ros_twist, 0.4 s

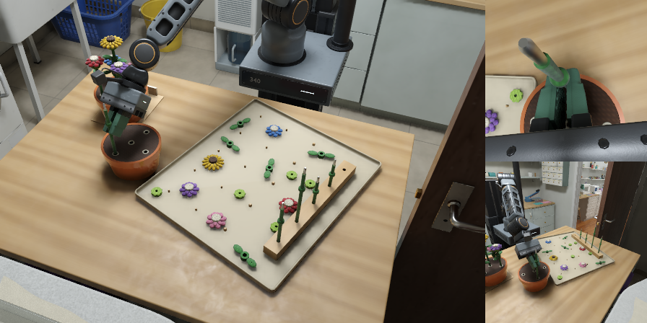R 692 -229 144, 76 -12 -64, -15 -99 0, 6. Base. Camera 1383 331 898, -66 -23 -71, -34 94 2

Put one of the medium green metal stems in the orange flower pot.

twist: {linear: {x: 0.000, y: 0.000, z: -0.008}, angular: {x: 0.00, y: 0.00, z: 0.00}}
gripper: {position: 0.000}
cmd_vel: {linear: {x: 0.000, y: 0.000}, angular: {z: 0.000}}
